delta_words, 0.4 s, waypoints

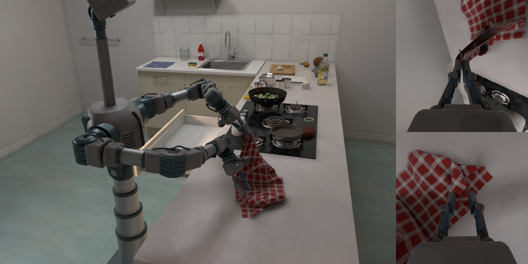R 167 819 1174, 40 82 -41, -71 0 -70, 28. L 200 634 1353, 67 70 -24, -58 70 42, 3. Base. Camera 1792, -2 42 91, 100 4 0

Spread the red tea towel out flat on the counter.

R right 2 away 5 cw 2 L near 1 tipaway 0 open 2
